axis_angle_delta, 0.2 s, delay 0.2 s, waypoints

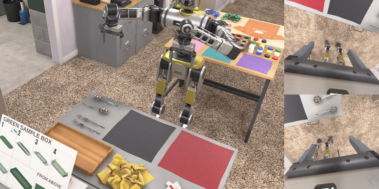R 454 -296 1165, 0 0 -100, 0 -100 0, 110. L 444 132 1164, 0 0 -100, 0 -100 0, 110. Base. Camera 1771 536 1952, -73 -34 -59, -46 89 5

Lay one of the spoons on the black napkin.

right position: 0.1 0.1 -0.1; rotation: -0.44 0.90 0.05 0.3
left position: 0.2 0.2 -0.1; rotation: -0.38 0.92 0.02 0.2
base: 4.1 0.2 5.4
